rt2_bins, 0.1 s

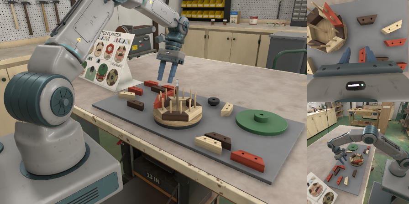R 575 152 113, -40 -5 -92, -11 99 0, 46. Base. Camera -54 -531 426, 58 70 -41, 76 -65 -4

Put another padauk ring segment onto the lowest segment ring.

0 132 132 124 128 128 122 149 128 128 128
